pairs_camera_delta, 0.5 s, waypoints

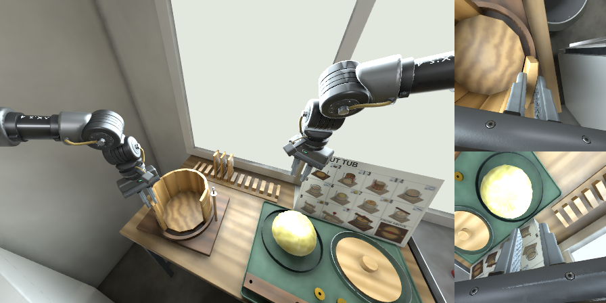R 234 76 498, 0 79 61, -65 -46 61, 25. L -271 179 538, 17 88 45, -73 42 -54, 12. Base. Camera 682, 0 -79 -62

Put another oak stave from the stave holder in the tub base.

R: position x=+0 y=+0 z=+0 rotation rx=+0.0 ry=+0.0 rz=-0.1 | L: position x=+2 y=+7 z=+9 grip=-12 | base forward=+0 left=+0 turn_left=+0.0
